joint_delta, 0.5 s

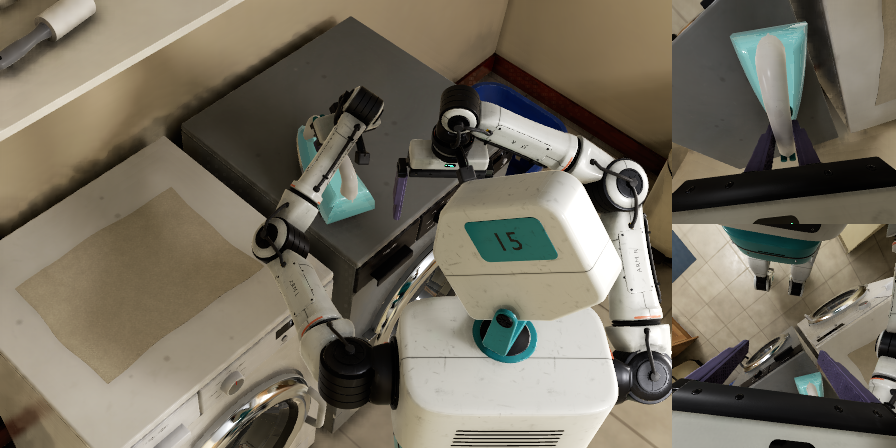R joints 124 -4 -78 68 -61 110 -99, 367 71 303, 0 0 -100, 0 100 0, 128. L joints 78 23 -48 73 39 -104 52, 673 251 154, 46 20 -87, -40 92 0, 29. Torso joints 304. Camera -664 366 1567, 62 -7 -78, -3 -100 7

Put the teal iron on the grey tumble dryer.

R500502501505501499503500 L474471486475474540516471
